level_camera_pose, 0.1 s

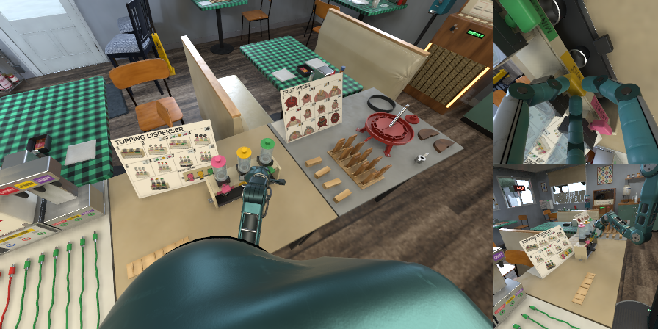R 18 691 403, -21 87 45, -59 25 -77, 19, tips 0 -18 152, 15 9 153, -16 9 153. Base. Head -25 55. Camera 847, 0 82 57, 100 0 0
R504673351479587545441525423019t500500500i500500500m500500500 B500500500 E500500

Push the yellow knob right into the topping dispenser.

R504673351479587545441525423020i501500500
